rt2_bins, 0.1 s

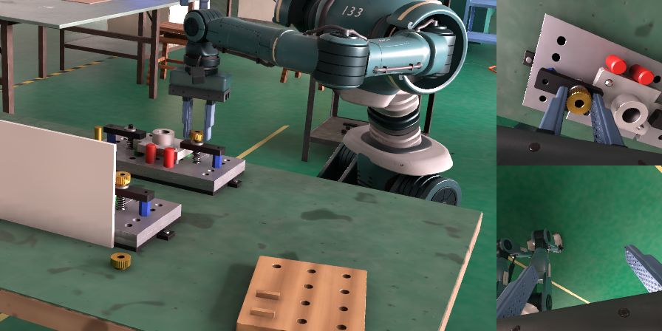R 269 -419 266, 0 0 -100, 0 -100 0, 110. L 464 75 93, 0 0 -100, 75 -66 0, 29. Base. Camera 1076 1418 539, -45 -83 -33, -89 45 8

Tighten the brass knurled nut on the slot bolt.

0 128 128 128 128 128 128 0 128 128 128 128 128 90 255 128 128 128
